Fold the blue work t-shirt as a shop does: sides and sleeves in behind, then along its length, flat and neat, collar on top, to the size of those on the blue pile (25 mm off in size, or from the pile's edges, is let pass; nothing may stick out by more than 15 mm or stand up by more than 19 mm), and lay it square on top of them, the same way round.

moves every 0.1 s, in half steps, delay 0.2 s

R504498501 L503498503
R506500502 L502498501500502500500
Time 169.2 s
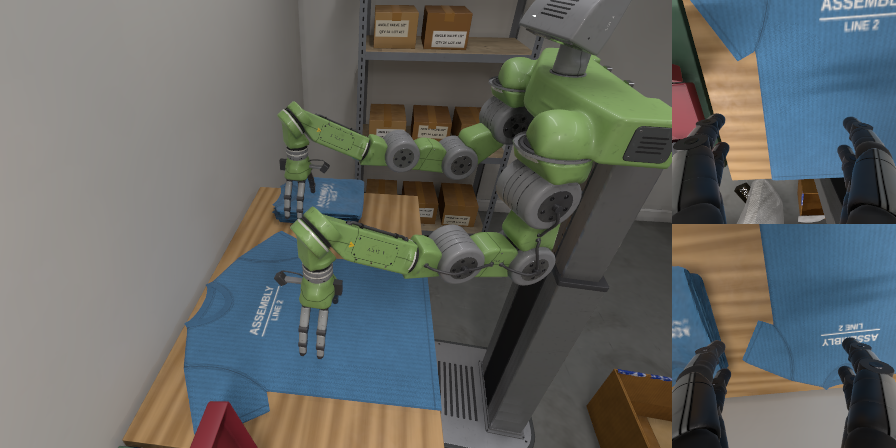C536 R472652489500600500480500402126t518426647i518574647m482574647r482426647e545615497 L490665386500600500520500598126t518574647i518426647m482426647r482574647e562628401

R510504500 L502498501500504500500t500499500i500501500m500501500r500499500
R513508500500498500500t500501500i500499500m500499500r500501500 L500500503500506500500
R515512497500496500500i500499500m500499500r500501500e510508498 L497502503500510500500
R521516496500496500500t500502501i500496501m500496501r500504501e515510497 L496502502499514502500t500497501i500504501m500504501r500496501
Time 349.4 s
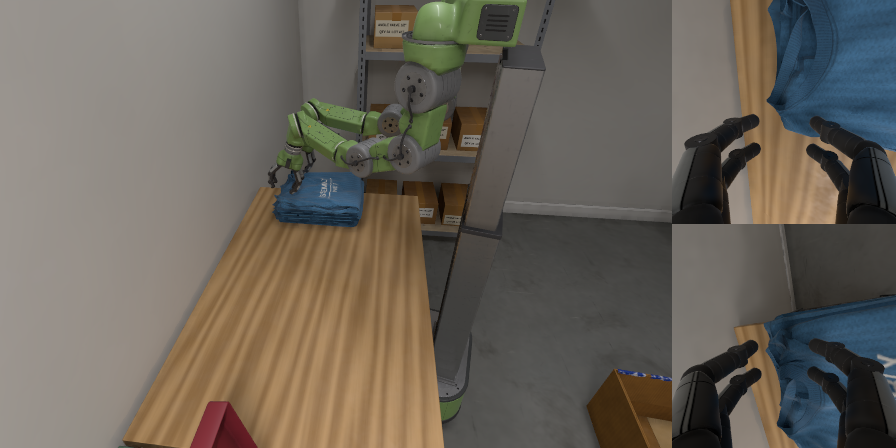C536 R458682605470595509591531474056t518464646i518536646m482536647r482464647e550622574 L451677556471596504595530488055t518536647i518464647m482464646r482535647e523621498

L559488481499500494500
R501498498 L559488481
L561488482498500496500
L558486483498500496500
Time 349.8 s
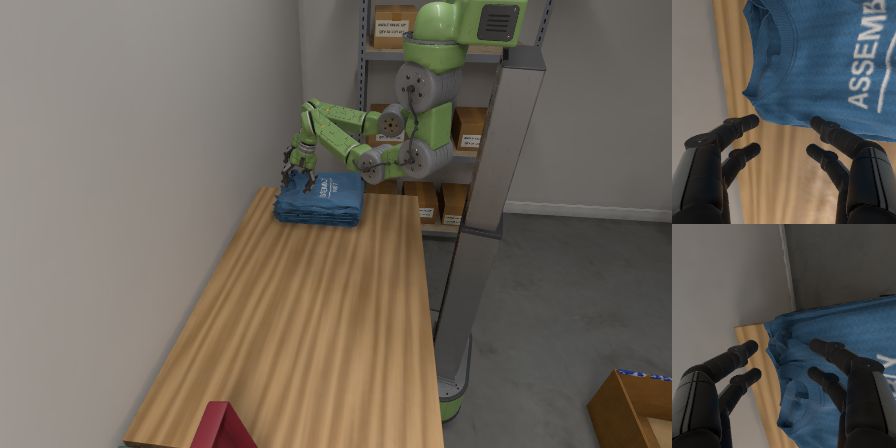C536 R458682605470595509591531474056t518464646i518536646m482536647r482464647e550622574 L464674552473596504595528488056t518536647i518464647m482464646r482535647e532623492

L554488485
L548490485498500496500
L534492489
L522496492500498497500
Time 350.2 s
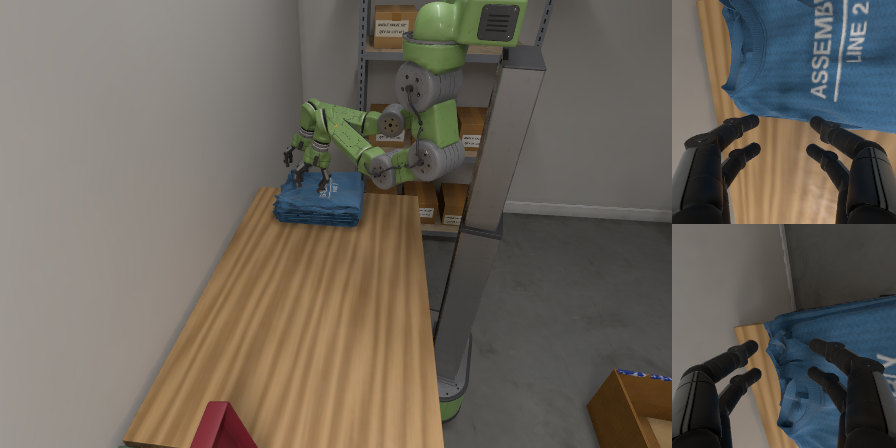C536 R458682605470595509591531474056t518464646i518536646m482536647r482464647e550622574 L476672549474597504596526488056t518536647i518464647m482464646r482535647e539624486

L511498496
hold
hold
hold
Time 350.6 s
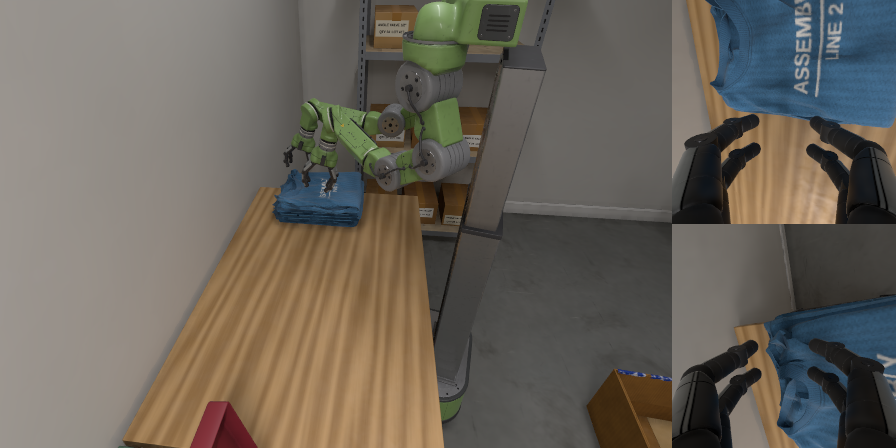C536 R458682605470595509591531474056t518464646i518536646m482536647r482464647e550622574 L482671547476597503596524489056t518536647i518464647m482464646r482535647e541623483

hold
R497490487500502497500t500502500i500497500m500497500r500503500 L501498496
R492482475497504495500t500507499i500490498m500489498r500511498 L502498491
R488482470498504493500t500501500i500499500m500499500r500501500 L501500486
R488486470498504493500t500509499i500488498m500488498r500512498 L500500482
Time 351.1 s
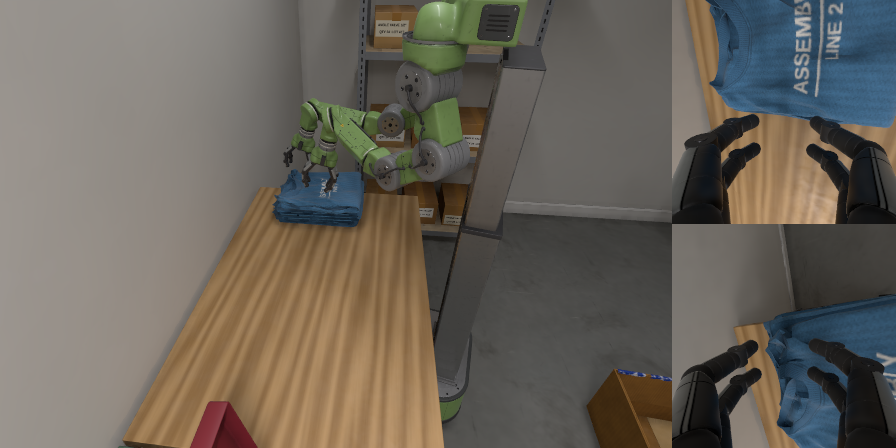C536 R458681604471595509592530474055t518464646i518535646m482535647r482465647e549621574 L482671547476597503596524489056t518536647i518464647m482464646r482535647e541623483

R490492468496506492500t500501501i500500501m500501501r500499501 L498498480
R488494470496506492500t500504499i500494499m500493499r500507499 L500498482500502500500
R488500470498504493500t500512497i500484496m500483495r500517495 L501500480
R490502468498504493500t500504501i500498501m500498501r500502501 L499500479
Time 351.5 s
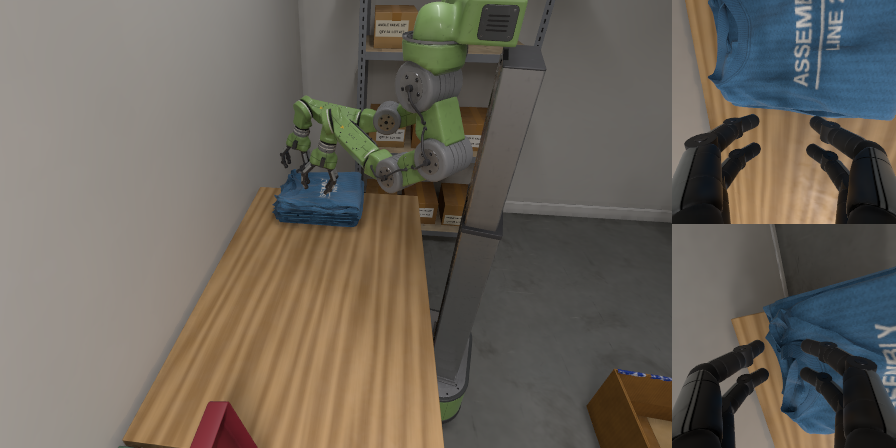C536 R455679597477597507592525469038t518472646i518526645m482526646r482474646e544619573 L481671544476597503596524489056t518536647i518464647m482464646r482535647e542624481

R488506467498504490500t500503500i500496500m500496500r500504500 L498498480
R487508469498504490500t500497502i500505503m500506503r500494503 L500498482
R490510474496504492500t500501500i500499500m500499500r500501500 L499500486
R494510479495504493500t500506499i500492498m500492498r500508498 L500500490
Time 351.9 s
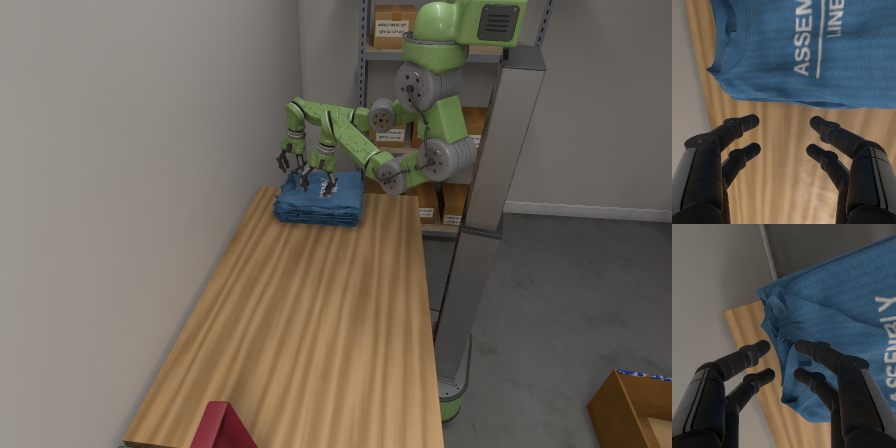C536 R452680591483598506592518466027t518477646i518520645m482520645r482480645e539616571 L481671540476597503596524488056t518536647i518464647m482464646r482535647e544624479

R496514486497504495500t500501500i500499500m500499500r500501500
R498518490498504493500t500506499i500492498m500492498r500508498
R499522492497502495500t500500501i500503502m500504502r500496502
R501526493498502496500t500503500i500497500m500497500r500503500
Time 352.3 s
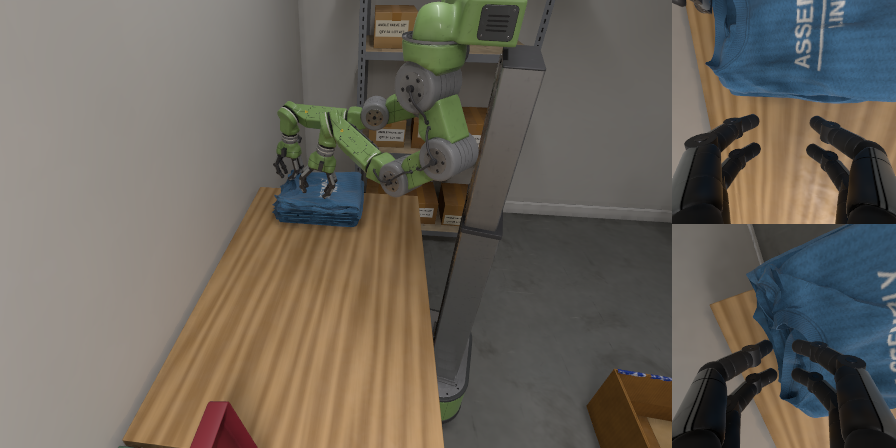C536 R450683586489599504592512463020t518481646i518517645m482516645r482484645e533614570 L480671537476597503596524488056t518536647i518464647m482464646r482535647e544624477

R503526497500500497500t500498501i500505502m500505502r500495502
R501520498498500499500
R501518498498500499500
R503520500498500499500m500502500
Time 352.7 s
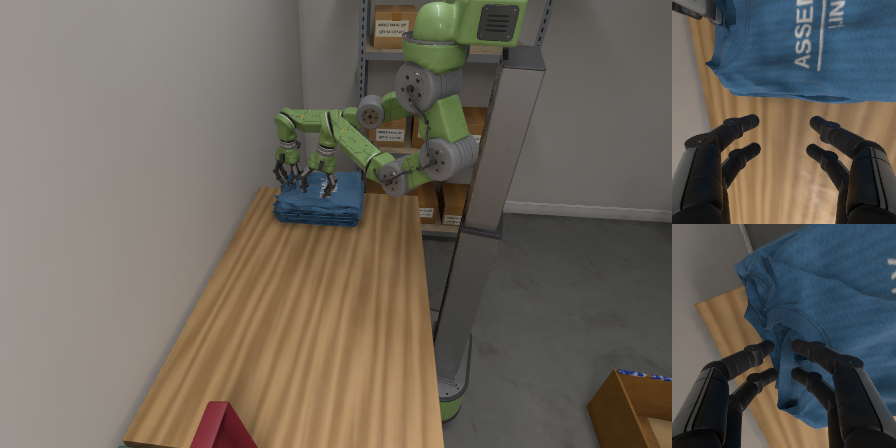C536 R450689585493600503592507461018t518482646i518516646m482516646r482484646e530613571 L480671538476597503596524488056t518536647i518464647m482464646r482535647e544624477

R501514498
R503508500500500500500t500502500i500498500m500498500r500502500
R503504500t500504499i500494498m500493498r500506498
R504500498t500502500i500498500m500498500r500502500
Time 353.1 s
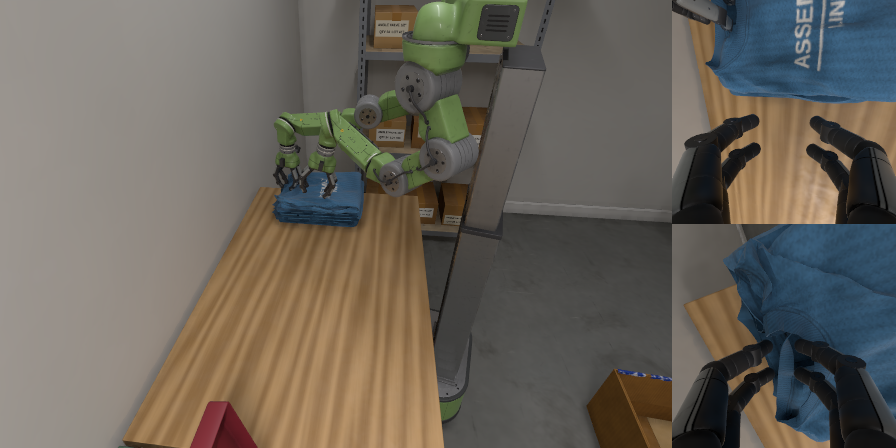C536 R450693585495600502592506461023t518481647i518520647m482520647r482481647e528613571 L480671538476597503596524488056t518536647i518464647m482464646r482535647e544624477

R507498498t500502499i500496499m500496499r500504499
R507498498t500509497i500487495m500487495r500513495
R507498498t500504501i500497501m500497501r500503501
Ri500499502m500499502r500501502
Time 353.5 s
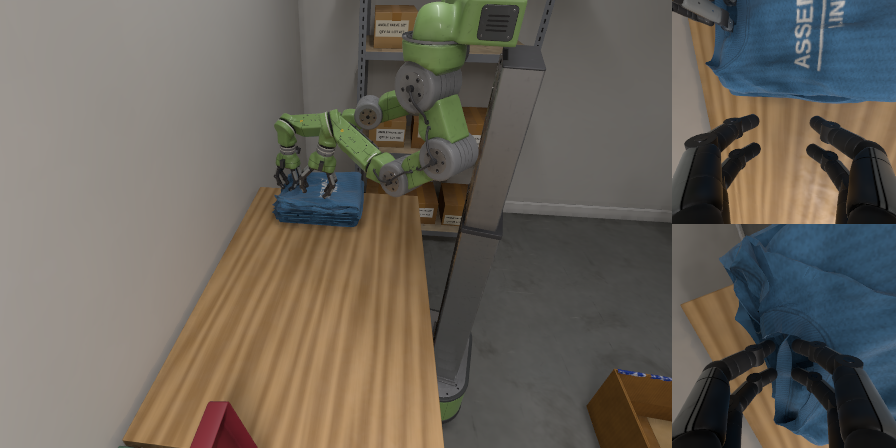C536 R450694584495600502592506461017t518484646i518516646m482516646r482484646e528613571 L480671538476597503596524488056t518536647i518464647m482464646r482535647e544624477

R504500498t500501502i500501503m500502503r500499503
R504498498t500509496i500487495m500487495r500513495
Rt500519490i500473485m500473485r500527485
R504498498t500524486i500467478m500467478r500533478
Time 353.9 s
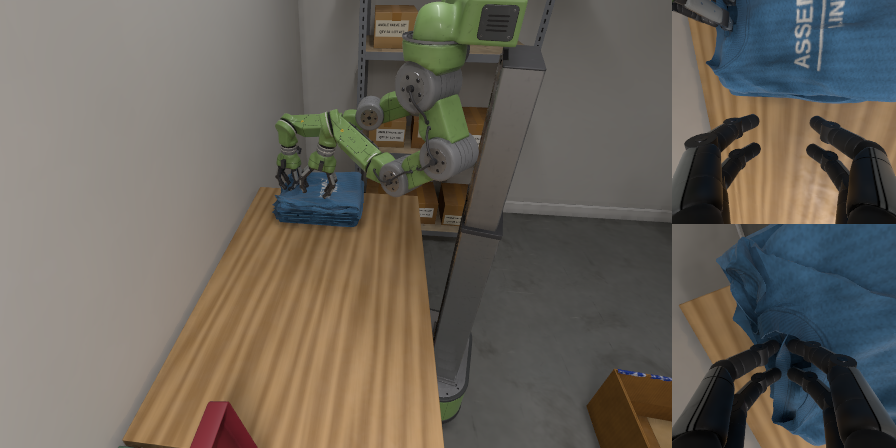C536 R451694584495600502592506461007t518488647i518511647m482511647r482489647e529614571 L481671538476597503596524488056t518536647i518464647m482464646r482535647e544624477

Rt500522487m500470480r500530480
Ri500469480
Rr500529481
hold
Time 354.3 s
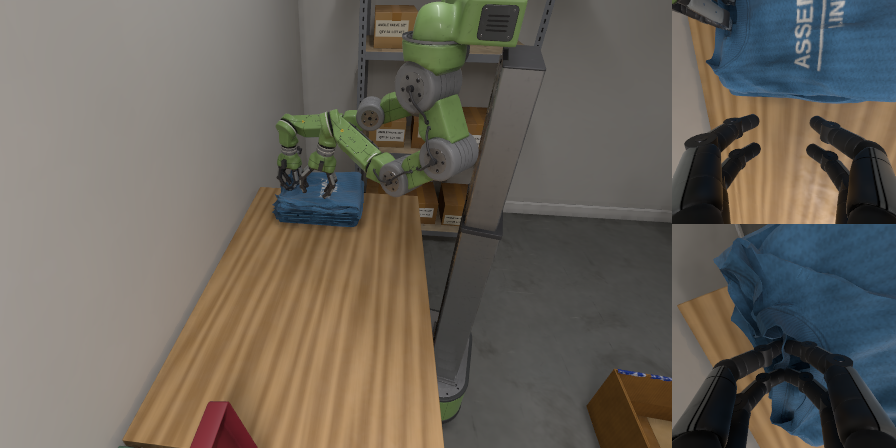C536 R452694584495600502592506461000t518493645i518506644m482505644r482495644e530614571 L481671538476597503596524488056t518536647i518464647m482464646r482535647e544624477

hold
Ri500473483
hold
hold
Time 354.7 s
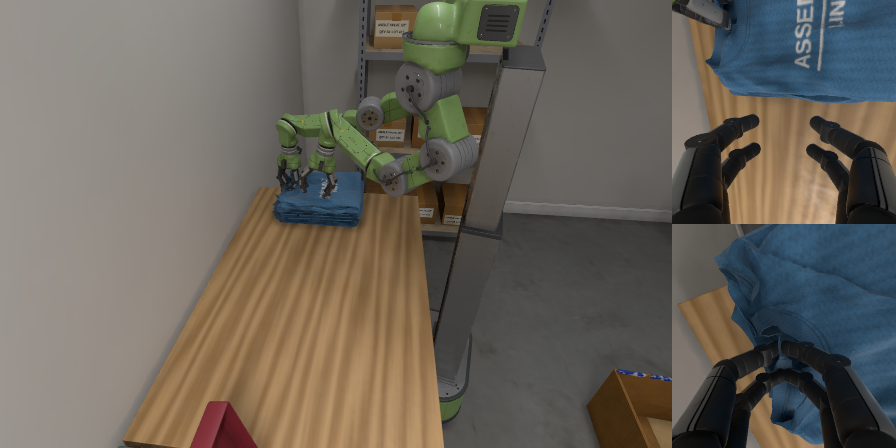C536 R451694584495600502592506461000t518493645i518503642m482505644r482495644e530614571 L480671537476597503596524488056t518536647i518464647m482464646r482535647e544624477

hold
R504498501 L502500501
hold
hold
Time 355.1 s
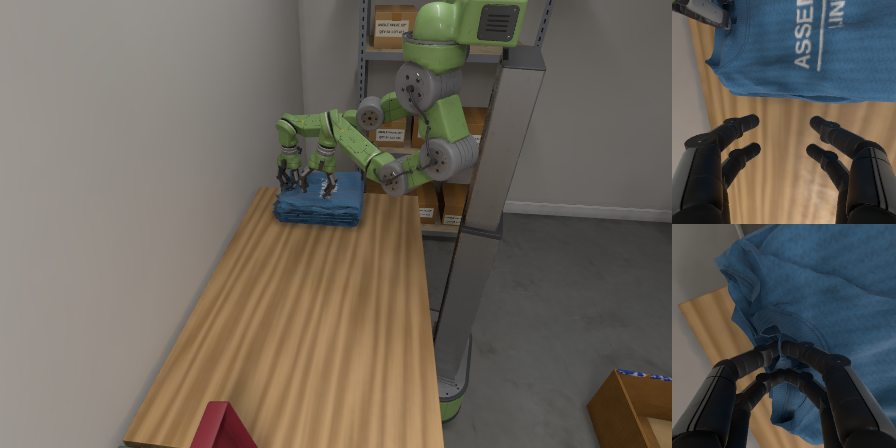C536 R452694584495600502592506461000t518493645i518503643m482505644r482495644e530614571 L481671538476597503596524488056t518536647i518464647m482464646r482535647e544624478

R500500500
hold
R501498498
R500494500
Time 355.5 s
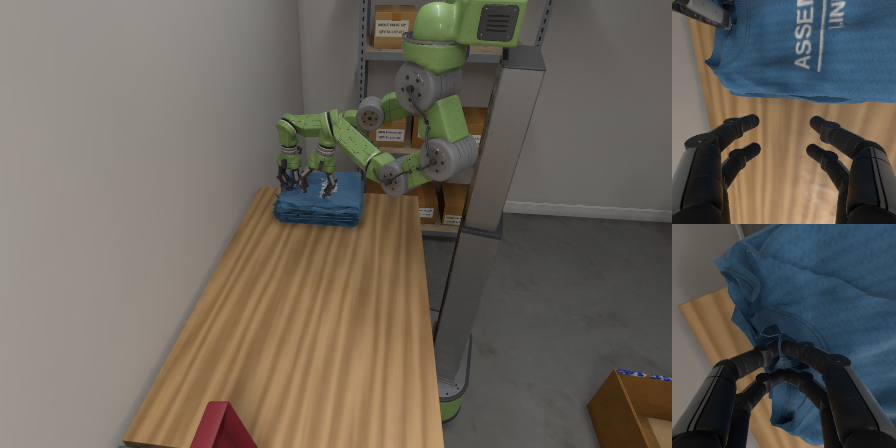C536 R452694584495600502592506461000t518493645i518503643m482505644r482495644e530614571 L480671538476597503596524488056t518536647i518464647m482464646r482535647e544624478

R494492501502500501500
R492490501502500504500
R489490501502500504500
R486488501502500504500
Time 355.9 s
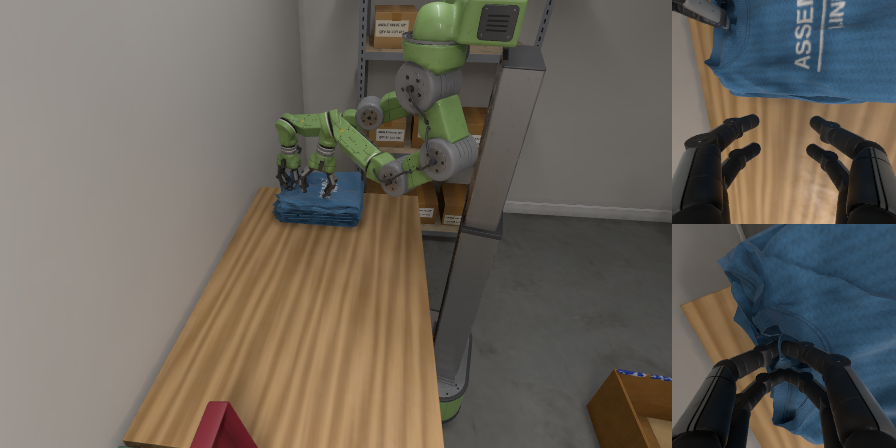C536 R451693585494600502592506461000t518493645i518503643m482505644r482495644e529614571 L480671538476597503596524488056t518536647i518464647m482464646r482535647e544624478

R483488505503500505500
R485492506503500505500
R485492506502500507500
R486494504502500507500
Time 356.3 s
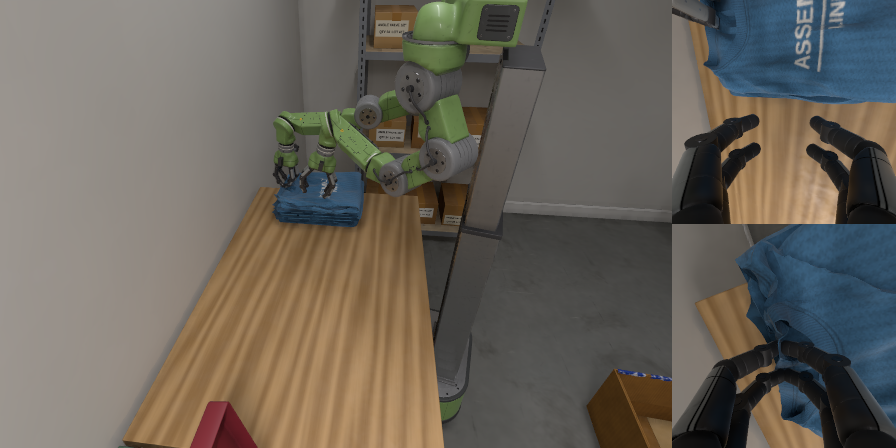C536 R447691585491600504592510461000t518493645i518503643m482505644r482495644e528613571 L480671538476597503596524488056t518536647i518464647m482464646r482535647e544624478

R487498507502500507500
R485500509504500508500
R487500510504500508500
R488500511502500507500
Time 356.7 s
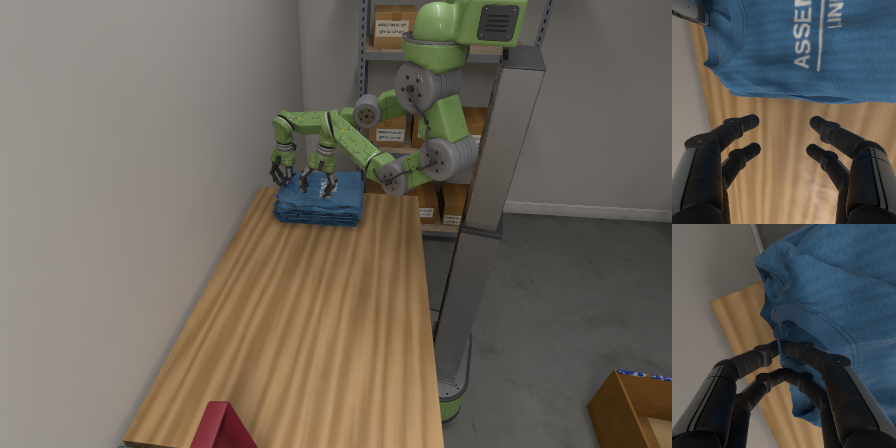C536 R443690587487599506591515462000t518493645i518503643m482505644r482495644e527612571 L480671538476597503596524488056t518536647i518464647m482464646r482535647e544624478

R490502512503500505500
R493502512503500505500 L503498500
R495502509502500504500
R498500506500500503500
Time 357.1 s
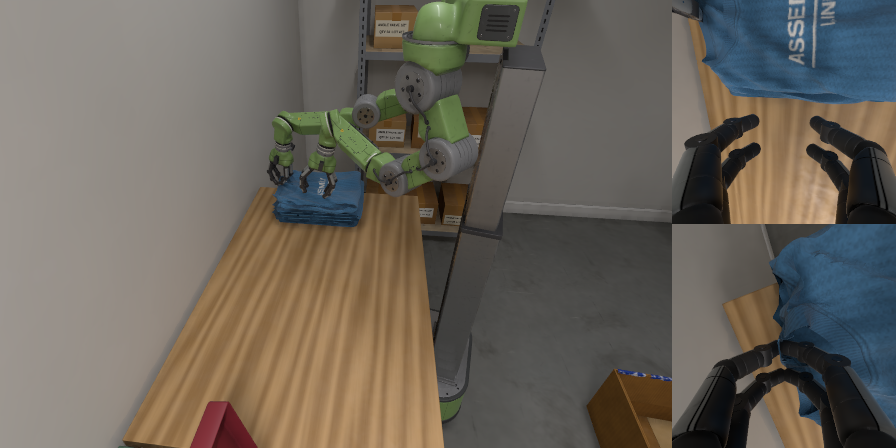C536 R440691589482598508590520462000t518493645i518503643m482505644r482495644e526613572 L480671538476597503596524488056t518536647i518464647m482464646r482535647e544624478

R497498503500500503500
hold
hold
R503500500
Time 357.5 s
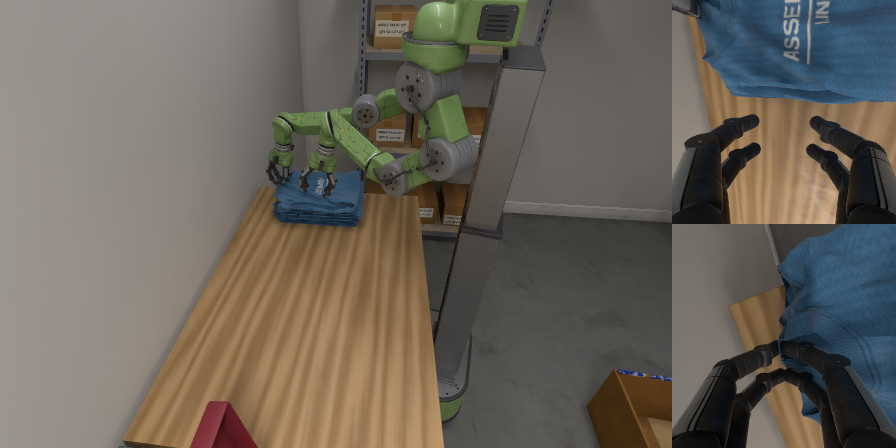C536 R439691591480598509590522462000t518493645i518503643m482505644r482495644e526613572 L481671538476597503596524488056t518536647i518464647m482464646r482535647e544624478

hold
hold
R503498500500500497500
R506498499t500517491i500479488m500476486r500524486
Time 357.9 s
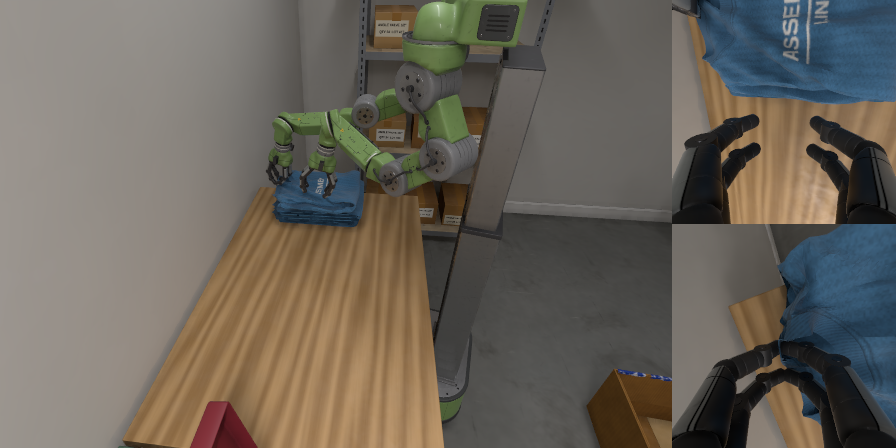C536 R439692591480597509590522462000t518493645i518503643m482505644r482495644e526613572 L481671538476597503596524488056t518536647i518464647m482464646r482535647e544624478

R506498499500500497500t500503497i500496497m500494496r500506496
R503496500498500496500t500496501i500507503m500505502r500494502
R502492501t501489501i500516503m500513502r500486502
R503490500498500499500t501493502i500513504m500508502r500492502
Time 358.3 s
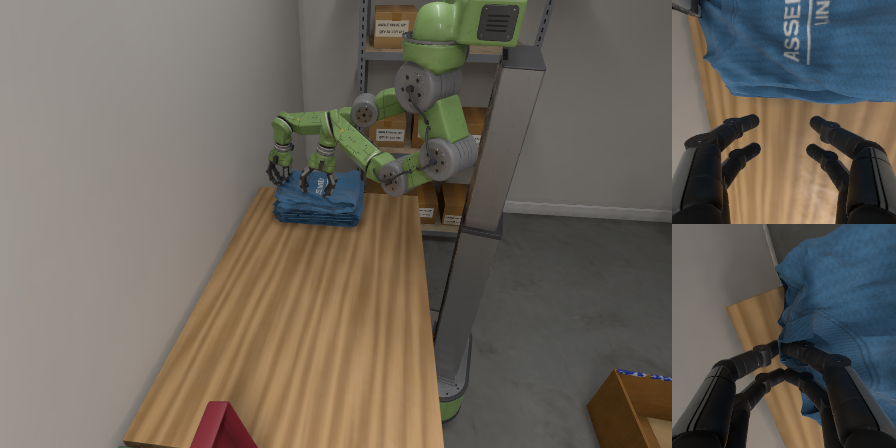C536 R439691591482598508590519462000t518490645i518505643m482507644r482494644e524611573 L481671538476597503596524488056t518536647i518464647m482464646r482535647e544624478

R503484500500500497500t500491501i500512502m500510501r500490501
R503478500500500497500t500497500i500504500m500505500r500496500
R507472501498498499500t500494500i500506500m500509500r500491500
R512466504500496500500t500498500i500502500m500503500r500497500
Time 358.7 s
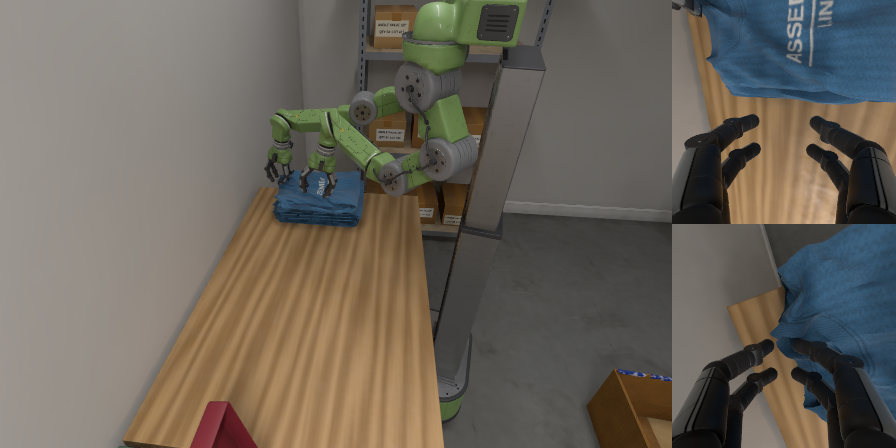C536 R439689591484598507591518462023t519481647i518519647m482517646r482483646e524610573 L481671538476597503596524488056t518536647i518464647m482464646r482535647e544624478

R516460508500494500500t500494500i500507500m500507500r500493500
R521458512500494500500t500498500i500503500m500503500r500497500
R522462511500494500500t500493500i500507500m500508500r500492500
R522468511501494498500t500498500i500502500m500503500r500497500
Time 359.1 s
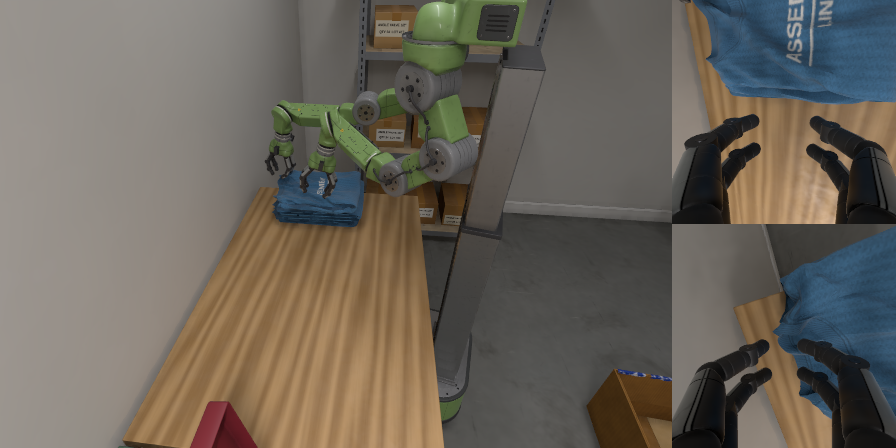C536 R442680593483598506592518465034t519475647i518525647m482525646r482475646e528611573 L481671538476597503596524488056t518536647i518464647m482464646r482535647e544624478

R523470513501492498500t500493500i500507500m500507500r500493500
R523472513498492499500t500498500i500503500m500502500r500498500
R525476513498494499500t500493500i500507500m500507500r500493500
R525480513500494500500
